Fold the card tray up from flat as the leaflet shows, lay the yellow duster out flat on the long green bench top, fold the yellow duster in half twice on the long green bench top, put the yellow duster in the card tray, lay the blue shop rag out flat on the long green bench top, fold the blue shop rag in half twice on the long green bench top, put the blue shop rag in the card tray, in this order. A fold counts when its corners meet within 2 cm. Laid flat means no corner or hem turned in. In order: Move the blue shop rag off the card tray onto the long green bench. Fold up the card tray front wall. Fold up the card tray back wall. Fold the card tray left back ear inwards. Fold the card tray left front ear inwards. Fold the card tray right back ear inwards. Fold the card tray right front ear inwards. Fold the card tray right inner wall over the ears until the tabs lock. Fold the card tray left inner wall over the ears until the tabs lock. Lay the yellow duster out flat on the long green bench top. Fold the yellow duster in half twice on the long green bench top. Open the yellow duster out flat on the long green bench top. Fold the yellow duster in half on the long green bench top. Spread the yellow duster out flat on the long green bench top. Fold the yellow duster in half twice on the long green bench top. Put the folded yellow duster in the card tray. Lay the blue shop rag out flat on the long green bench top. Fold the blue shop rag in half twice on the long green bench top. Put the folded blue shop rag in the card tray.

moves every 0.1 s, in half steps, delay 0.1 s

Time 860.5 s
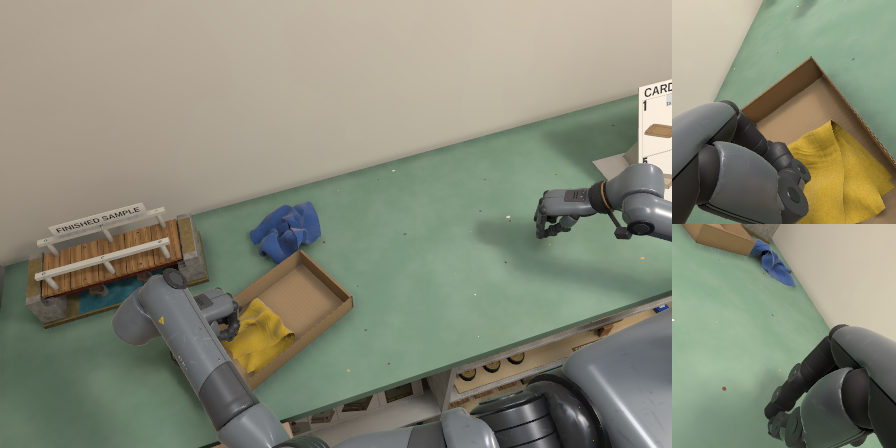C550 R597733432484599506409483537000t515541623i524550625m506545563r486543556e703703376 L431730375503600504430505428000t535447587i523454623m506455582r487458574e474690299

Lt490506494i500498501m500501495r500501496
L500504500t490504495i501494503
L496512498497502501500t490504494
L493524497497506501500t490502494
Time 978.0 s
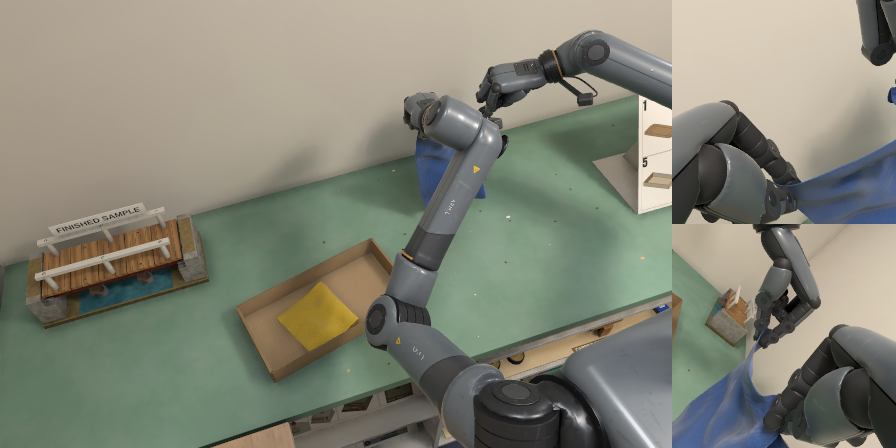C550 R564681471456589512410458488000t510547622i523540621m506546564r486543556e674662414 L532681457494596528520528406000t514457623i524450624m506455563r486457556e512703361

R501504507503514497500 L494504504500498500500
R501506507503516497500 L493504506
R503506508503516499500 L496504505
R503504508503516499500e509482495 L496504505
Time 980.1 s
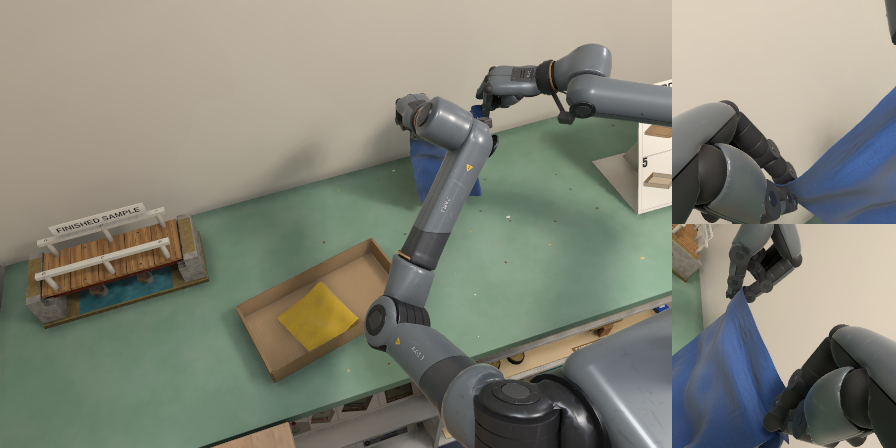C550 R566685478470590533409462519000t510547622i523540621m506546564r486543556e678654411 L528684461493596528523529407000t514457623i524450624m506455563r486457556e512703360

hold
hold
hold
hold
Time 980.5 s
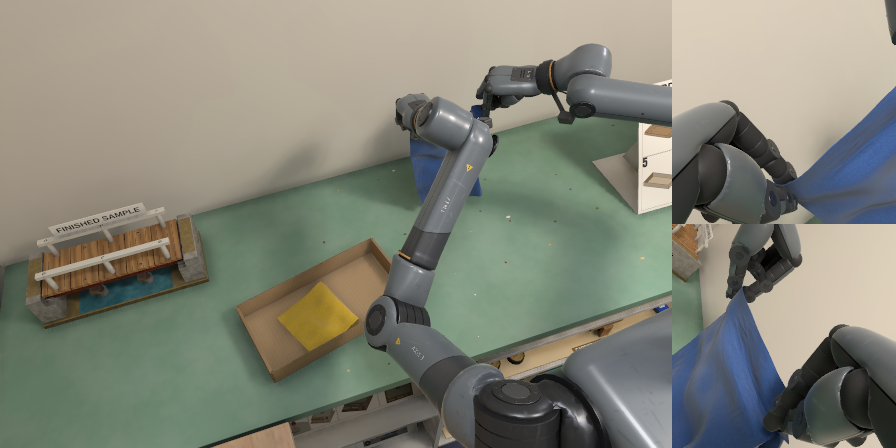C550 R566685478470590533409462519000t510547622i523540621m506546564r486543556e678654411 L528684461493596528523529407000t514457623i524450624m506455563r486457556e512703360

hold
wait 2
R499500502 L497500501
R498502504 L496502505
R495504507 L496504509
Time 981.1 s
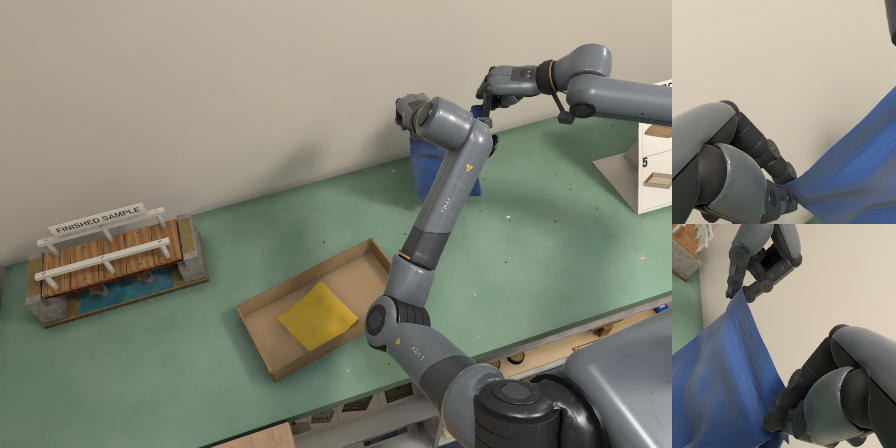C550 R566685478470590533409462519000t510547622i523540621m506546564r486543556e678654411 L528684461493596528523529407000t514457623i524450624m506455563r486457556e512703360

R492504508e490496504 L495506511
R492504510 L495506511
R492502510 L494506510
R495504507 L496504509
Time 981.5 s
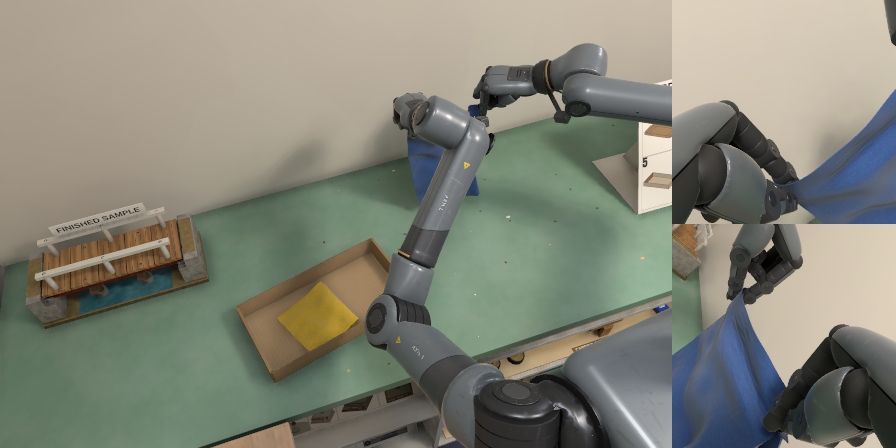C550 R565685480470590533409463519000t510547622i523539621m506546564r486543556e676654412 L527685463493596528523529407000t514457623i524450624m506455563r486457556e512702361

R495504507 L497504507
R496502505 L498504506
R497500503 L498502506
hold
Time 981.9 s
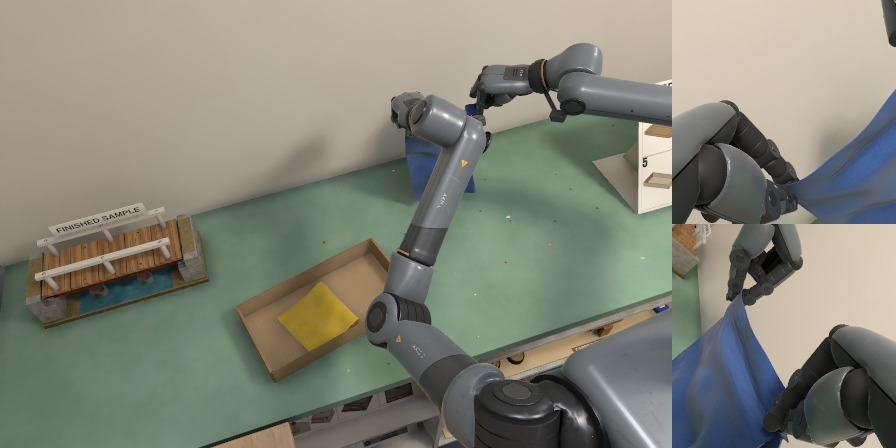C550 R564686482470590533409463519000t510547622i523539621m506546564r486543556e675655413 L526686465493596528523529407000t514457623i524450624m506455563r486457556e512702361

hold
hold
R500500500
hold
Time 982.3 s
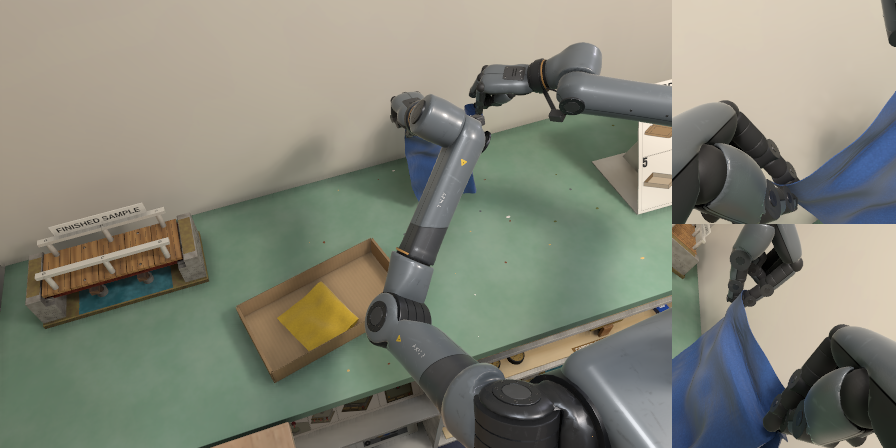C550 R563686482470590533409463519000t510547622i523539621m506546564r486543556e675655413 L526686466493596528523529407000t514457623i524450624m506455563r486457556e512702362

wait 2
R515512465499500497500 L515514463502502501500
R530526428497500497500 L529528425504504502500e485554453
R539538406497500497500 L537538405506504500500
R541544402497502497500 L541544400504504500500
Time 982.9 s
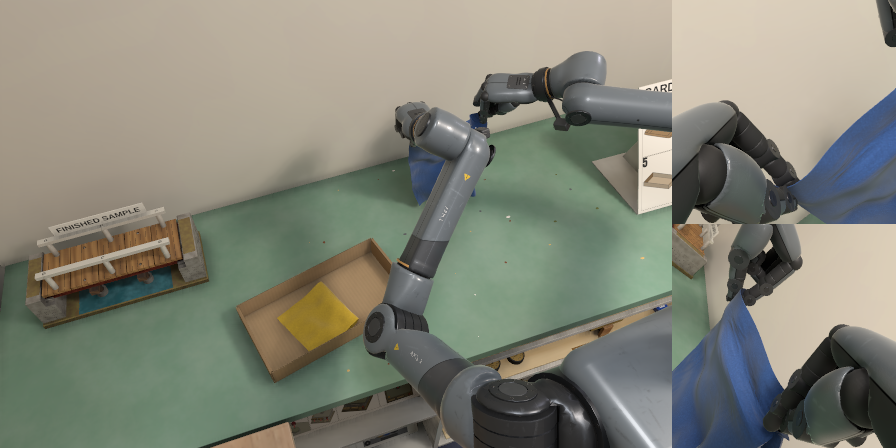C550 R566689475471590532409464519000t510547622i523539621m506546564r486543556e680655410 L529690459493595529521530407000t514457623i524450624m506455563r486457556e511708357

R536558409497502497500 L539558406504504502500
R532570418497500497500 L534568417502504501500
R532578422494500498500 L531578424502504501500
R531582424494502498500 L531582426504504502500
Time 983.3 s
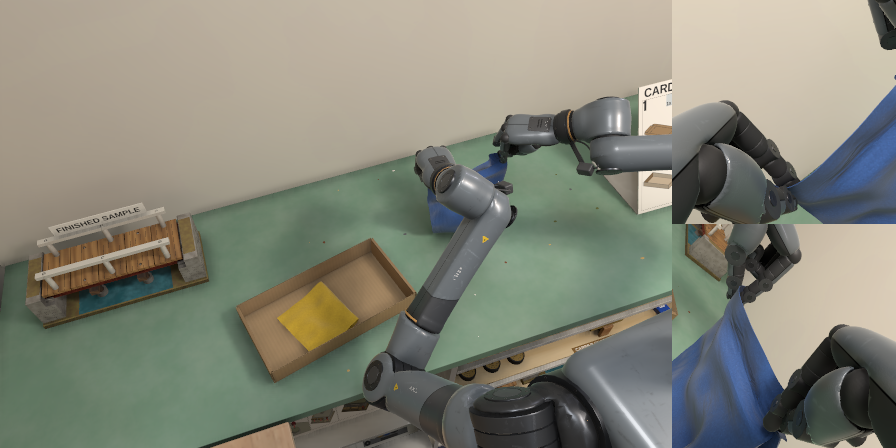C550 R575701455474591531408466521000t510547622i523539621m506546564r486543556e692657402 L537701439493594533518534408000t514457623i524450624m506455563r486457556e510722341

R531584426497502497500 L530586423504506502500e495542396
R529586430497500497500 L529586425504506500500
R527584435495500496500 L528584432503504499500
R523580438 L528582438502504501500
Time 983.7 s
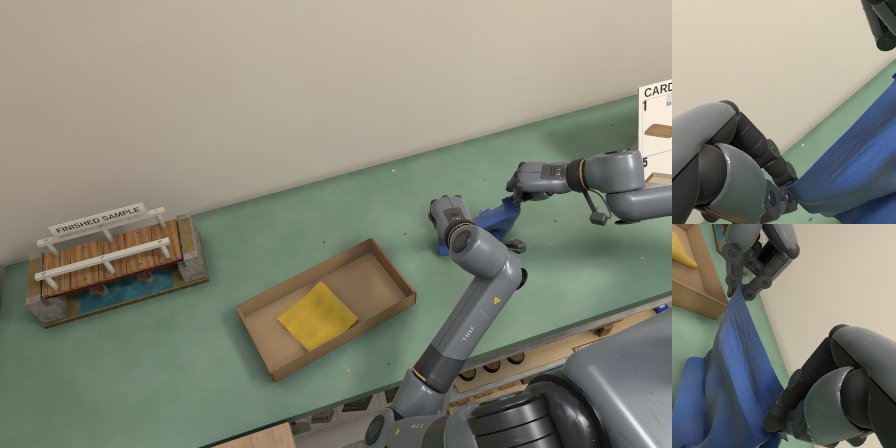C550 R581719439476593529408469523000t510547622i523539621m506546564r486543556e699664395 L543720423494593537515538408000t514457623i524450624m506455563r486457556e510732318

R523576440497502497500 L526578442504506502500
R523570445497502497500 L523570445504506500500
R520558452495502496500e511526483 L518560451504504500500e500494422
R517552459 L515552459504504500500
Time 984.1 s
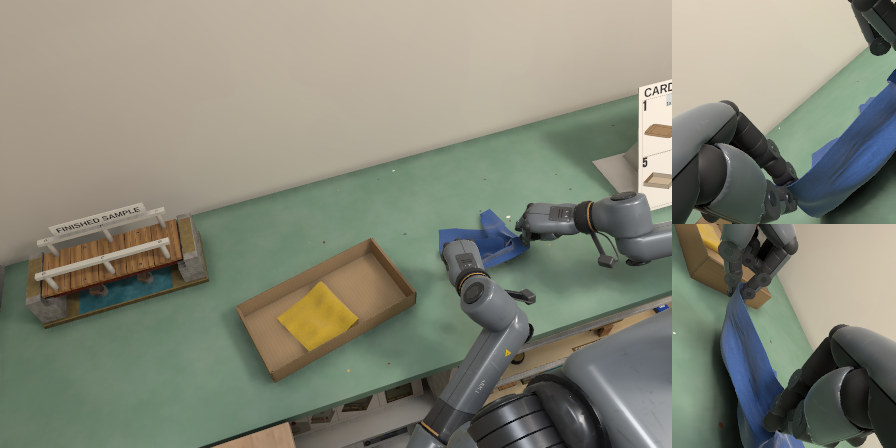C550 R587736426478594527407471525000t510547622i523539621m506546564r486543556e704673390 L549736410494592540511540409000t514457623i524451624m506455563r486457556e511735297

R512542470497500497500 L511542468504506500500
R509532478495502496500 L510534476504506500500
R506520485495502496500 L507524483504504502500
R504512491 L502514490504504502500
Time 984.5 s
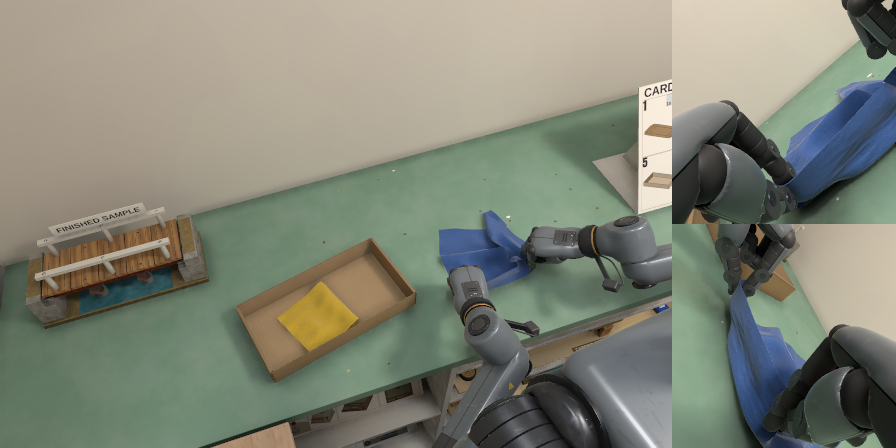C550 R590745419481595524407475527000t510547622i523539621m506546564r486543556e705678388 L552745403496590543508544410000t514457623i524451624m506455563r486457556e511733285

R502506496498500499500 L500506496
hold
hold
L500500500
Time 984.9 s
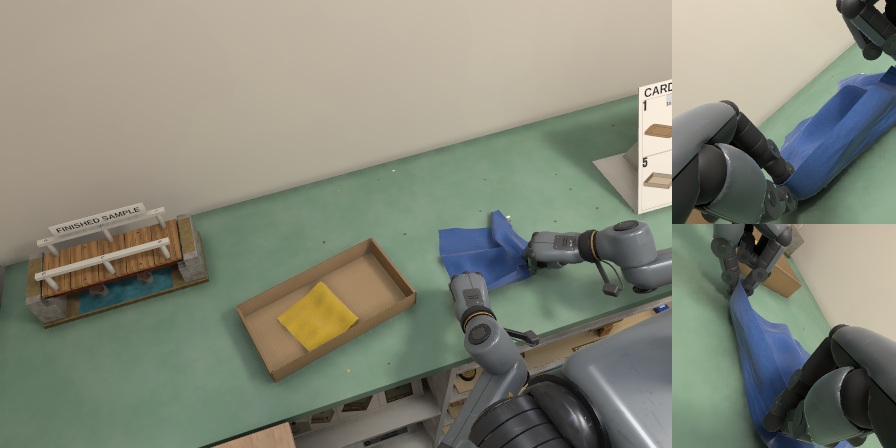C550 R590747418482596523407476528000t510547622i523539621m506546564r486543556e705678388 L552747401496589545506545411000t514457623i524451624m506455563r486457556e511732282

hold
Ri499493496
Rt507506498i500500499m500498502r500499502 Lt504492497i499507497m500501503r500501502
Rt507492501i501515504m500499504r500499505 Lt504506500i501494500m500500506r500501505
Rt506483501i502525505m500499506r500498509 Lt503515501i501484501m500502509r500502509
Rt506481501i502526505m500499509r500499508 Lt504516501i502482501m500501508r500501508
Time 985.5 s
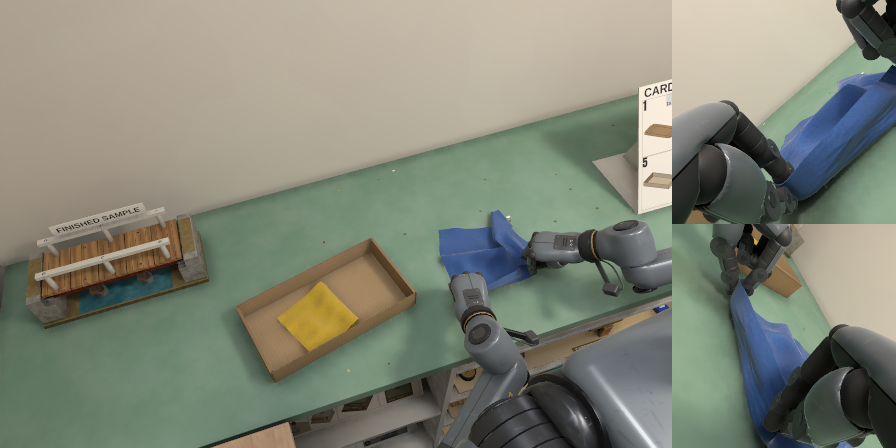C550 R590747418482596523407476528000t510546622i523539620m506545564r487542558e705678388 L552747401496589545506545411000t513458623i524450624m506455566r487458558e511732282

R501500498t509478503i503529506m500499508 Lt501513500i501486500m500500505
Rt503492501i501508501r500500503 Lt500505500i500495500m500500503r500500503
R500500500t501499500i500501500
Rt499502500i500497500 Li500501500m500500501
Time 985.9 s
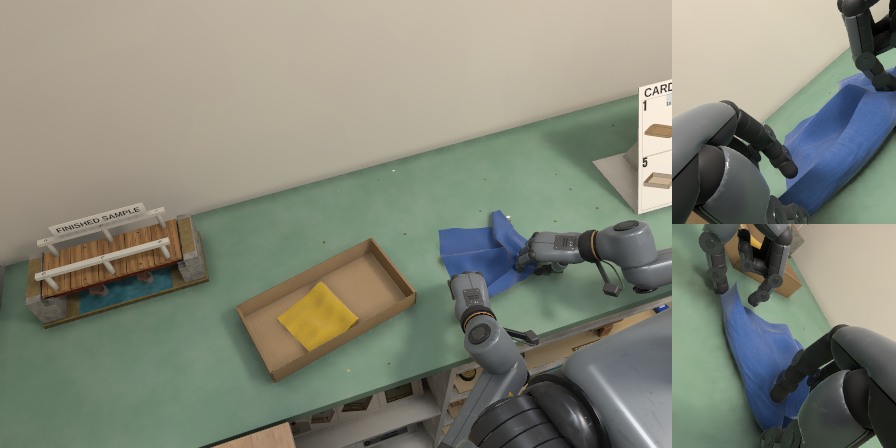C550 R590747418482596523407476528013t518526624i525568625m506544574r487541566e705678387 L552747401496589545506545411013t517474624i525433625m506456574r487459566e511732282

hold
Ri500499500
Ri500499500
hold
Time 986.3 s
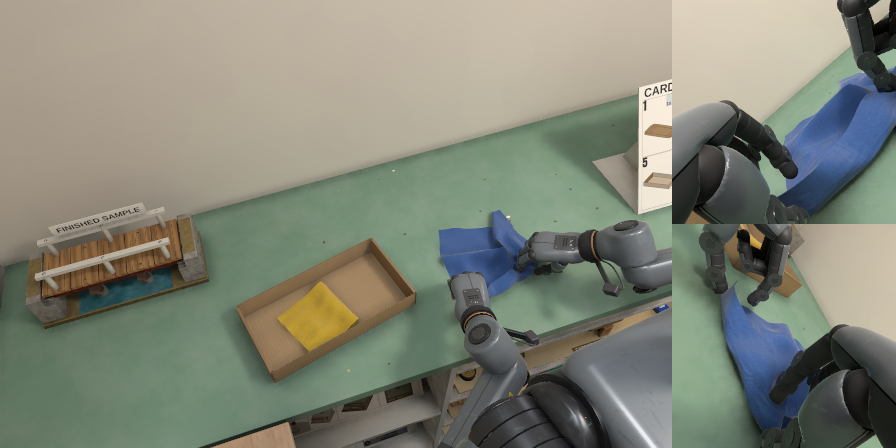C550 R590747418482596523407476528009t517528624i525565625m506544575r487540567e705678388 L552747401496589545506545411013t517474624i525433625m506456575r487459567e511732282

hold
hold
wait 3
Re496484509
Re491476516
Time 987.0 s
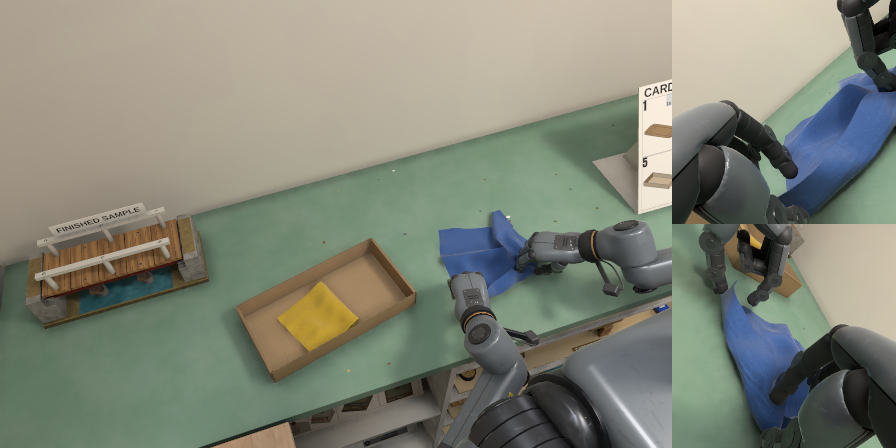C550 R590747418482596523407476528009t517528624i525564625m506544575r487540567e705678388 L552747401496589545506545411013t517474624i525433625m506456575r487459567e511732282

Re491472516
Re492474514
Re490478513
R501500498e494480510 L501500498
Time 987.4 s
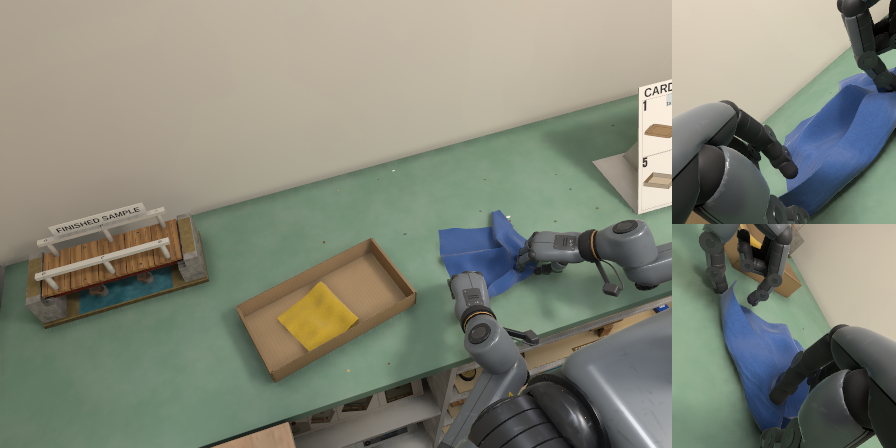C550 R590747418482596523407476528009t517528624i525564625m506544575r487540567e703673391 L552747401496589545506545411013t517474624i525433625m506456575r487459567e511733283

R504500495 L502500494
R508500490 L505502489
R511496483498500499500 L507498483498500499500
R512494481496500498500 L508498480
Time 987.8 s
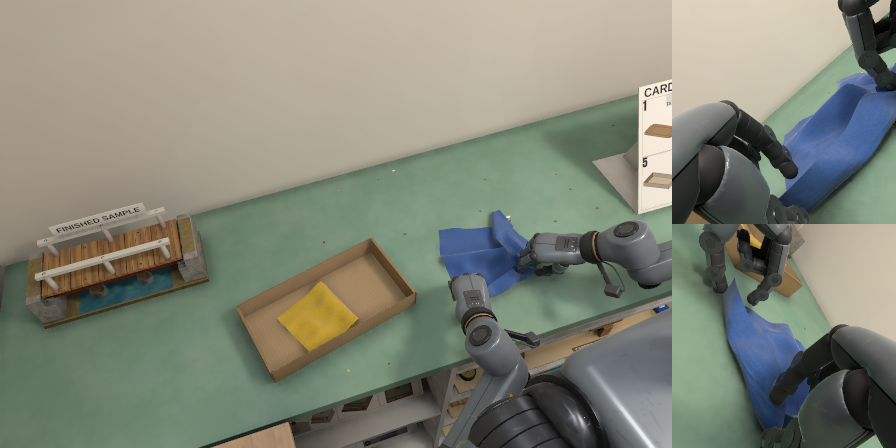C550 R591747417482596523407476528009t517528624i525564625m506544575r487540567e703670391 L553747400496589545506545411013t517474624i525433625m506456575r487459567e512733282

R512492481493500497500 L508496480494502498500
R510490482491498496500e501468498 L506494481492504499500
R508486486489496495500e491450507 L503492482487504499500
R508484490489498495500e485440509 L500490485486504498500
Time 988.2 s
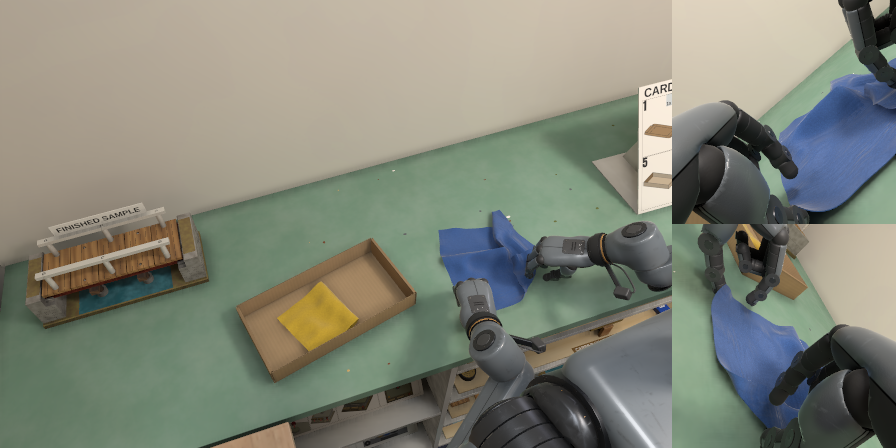C550 R594745413484597519406479528009t517528624i525564625m506544575r487540567e704665390 L555746396498591542505542409013t517474624i525433625m506456575r487459567e511731279

R510482496491500496500e484440506 L498486490486504498500
R512480503491502496500e487444501 L494482493487506501500
R512480507493502497500e490450498 L493480497488506502500
R511482509494500498500 L492480499489504500500e497504518
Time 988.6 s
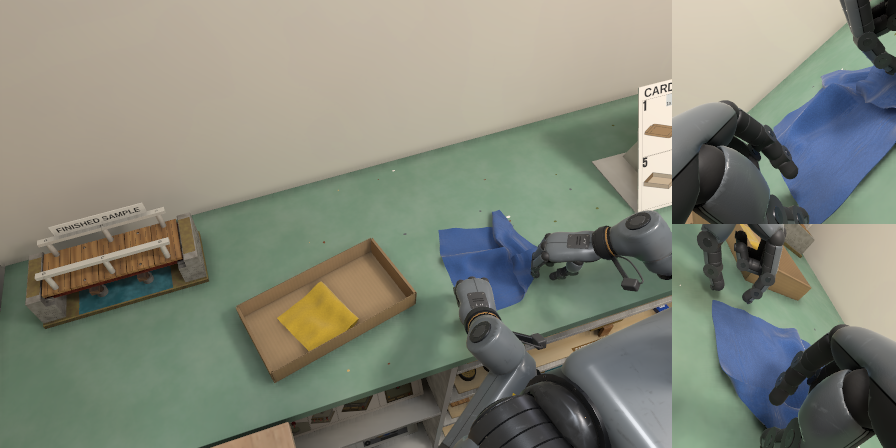C550 R596741411486598512406483529009t517528624i525564625m506544575r487540567e701653391 L554743393499595532502532405013t517474624i525433625m506456575r487459567e508730282

R511480511494500498500e495466491 L495476502491504501500e565536499
R510482508494500498500 L493478501491506501500e632558485
L489484500491504501500e638548490
L489490500494502500500e604528500
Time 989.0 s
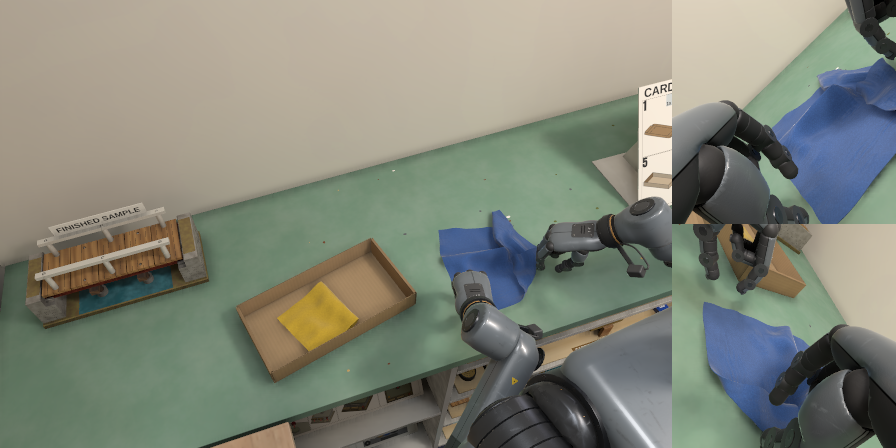C550 R598737413488599508406486530009t517528624i525564625m506544575r487540567e701646389 L552739393501597525498525403013t517474624i525433625m506456575r487459567e520736283

Le555512503
R497500501
L498500499
hold
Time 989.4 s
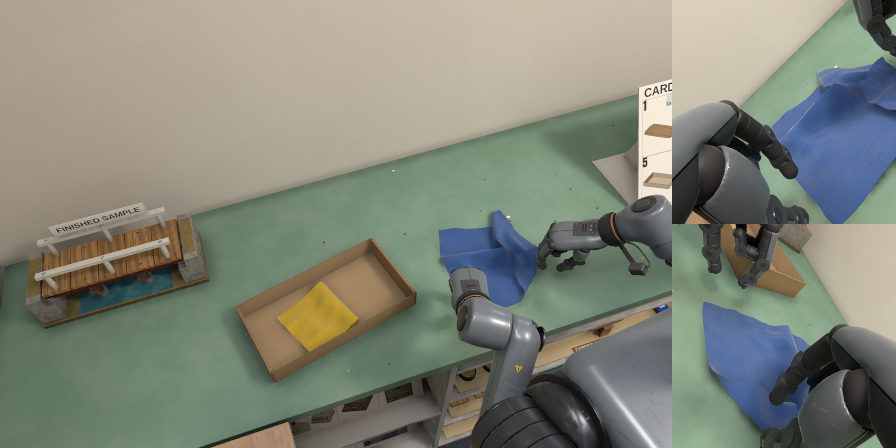C550 R598737413488599507406486530009t517528624i525564625m506544575r487540567e701645388 L551738393501597522497522403013t517474624i525433625m506456575r487459567e534740283

hold
R501498503i500501500 Lt500499500
R502494512500502500500t500495500i501505500 L500498506499502502500t500494500i500504500
R502486520498502499500 L499494513497506501500
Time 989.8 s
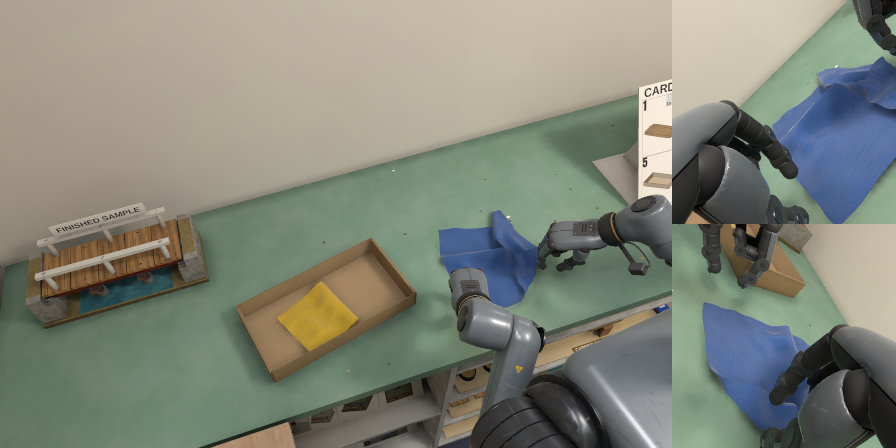C550 R598737414488599507406486530009t517528624i525564625m506544575r487540567e701645388 L551738393501597522497522403012t517474624i525433625m506456575r487459567e534740283

R506480533497502501500t500496500 L499492519497510501500t500494500i500504500
R507476542497500501500 L499492523497512501500t500495500i500504500
R508476544497500501500 L500490526498514499500t500495500i500504500
R509478545497500501500 L499490528498514499500t500495500i500504500
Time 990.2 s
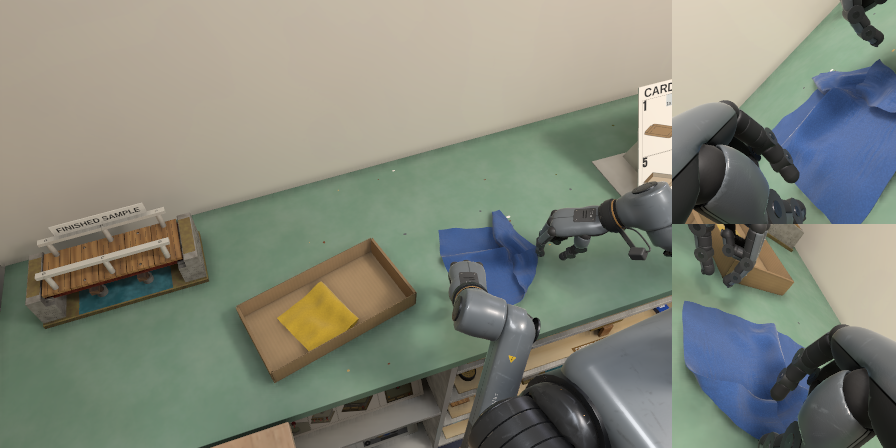C550 R599733420488599506406486531016t517524624i526569625m506544575r487540567e701643387 L551737396501598520491521403003t517467624i525438625m506456575r487459567e532741289

R511484546499500502500 L500490526497514501500t500495500i500505500
R511488548499500502500 L500490526497514501500t500495500i500505500
R512494548499498502500 L500490526497512501500t500495500i500505500
R514496549501498503500 L500492526497512501500i500505500
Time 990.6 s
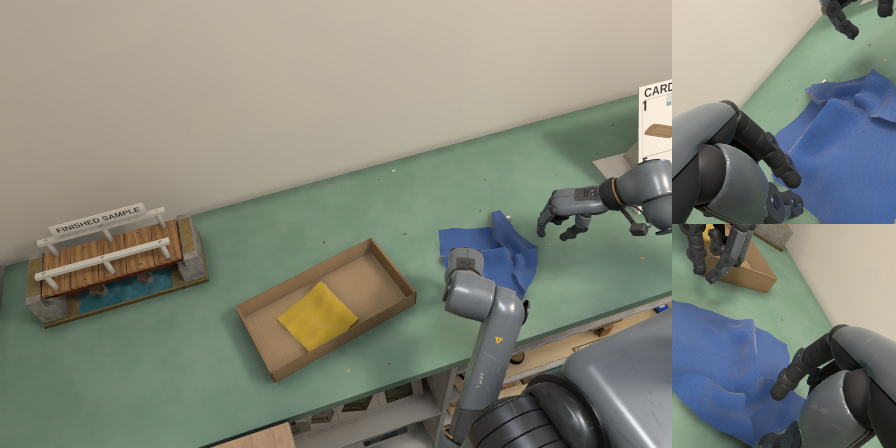C550 R601729430486599504406485531016t517524624i526569625m506544575r487540567e700641387 L551734402503598518480519404000t517461624i524444625m506456575r487459567e528741298

R513496547501498503500 L499490523498512499500t500498499i500503500
R511496541e489492511 L498492521498510499500t501493498i500506498m500500499r500500498
R509498530500498500500 L499492517500508500500t501491497i499508497m500500497r500500497
R509498521 L500496511500506500500t501491497i499508496
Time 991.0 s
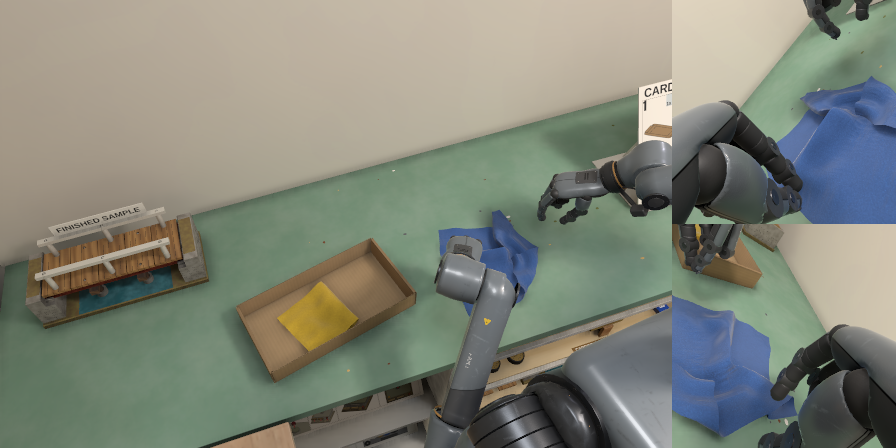C550 R604729440484599504406483529016t517524624i526569625m506544575r487540567e697637389 L551733407504599516472517405000t517459624i524447625m506456575r487459567e525740306

R504498510 L500498504500504500500i499508497m500500497r500500497
L500498500m500500497r500500497
R500500500 Lm500500497r500500497
Lm500500497r500500497
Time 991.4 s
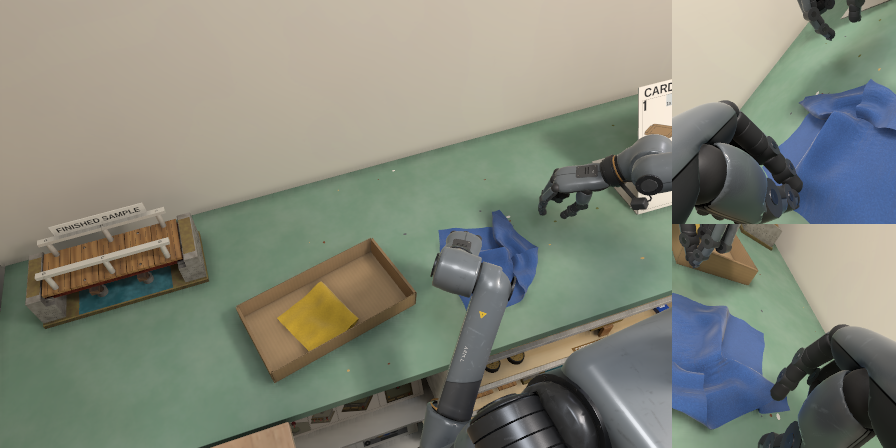C550 R605728443484599504406483529016t517524624i526569625m506544575r487540567e697638390 L551732409505599516469517406000t516457623i524448625m506456571r487459563e524740308

Lm500500497r500500497
L500502500m500500497
R494502508502498501500 L502506494500498500500m500500497r500499497
R487506516 L505512487497494501500m500500497
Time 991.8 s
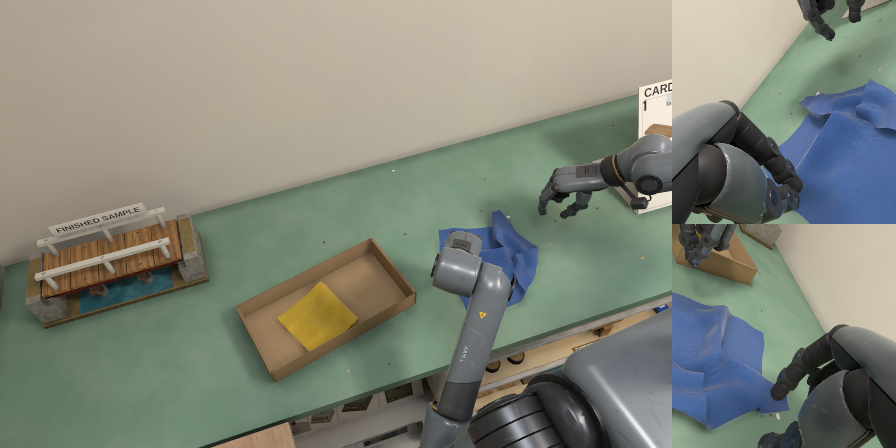C550 R605728443484599504406483529016t517524624i526569625m506544575r487540567e696638390 L551732409505599516469517406000t516457623i524448625m506456567r487459559e524740308

R479510526500496500500 L508520480497490501500
R475512533500496500500 L510526476498488499500m500499498r500499499
R474512537500494500500 L511528474498488499500r500499499
R474512537500494500500 L511528472497488501500
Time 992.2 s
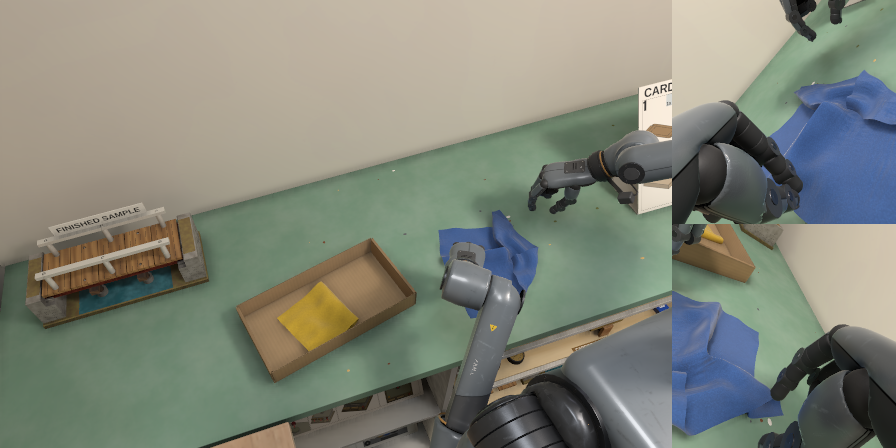C550 R600731449484599504405483526016t517524624i526569625m506544575r487540567e692639396 L553737404504599515477515404000t516457623i524448625m506455564r487458557e527741303

R475512535502496501500 L513528473497488501500
R473510534502496501500 L512530477498488499500
R474510532499496502500 L508530482498492499500
R478510528499496502500 L505530489
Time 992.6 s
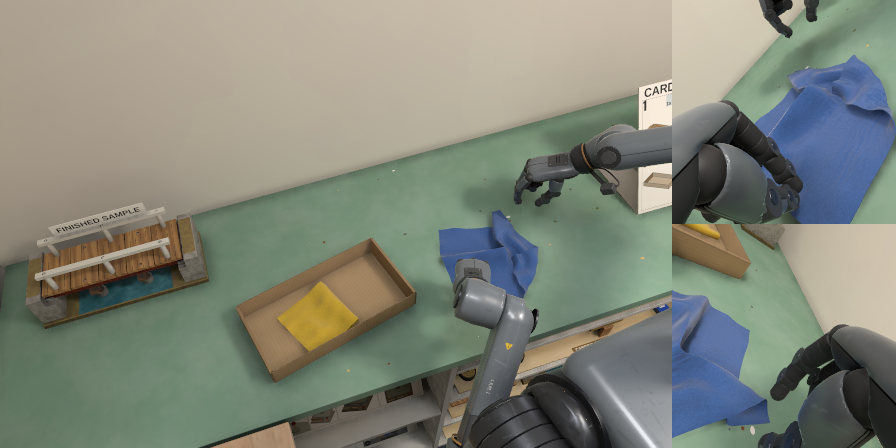C550 R594733457483599504404483522016t517524624i526569625m506544575r487540567e686643403 L555743399502599514485514402000t516457623i524448625m506455563r486457556e530741294

R484508522502496501500 L502526494500498500500
R489504517 L502518496
R494502508 L502510496
hold
